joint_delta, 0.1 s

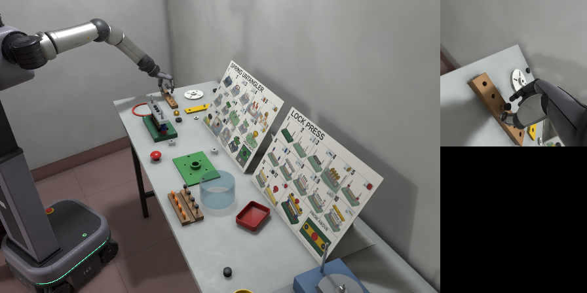R joints 98 7 7 56 102 31 -96, 639 -253 40, -10 -18 -98, 86 -50 0, 15, tips 13 20 104, 13 59 106, 5 36 62, -8 34 55. Torso joints 812. Base. Camera -590 -1481 887, 66 49 -57, 59 -81 -2

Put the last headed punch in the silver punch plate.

R500499499500499499502499t500502500i500497500m500500500r500500499 B500500500
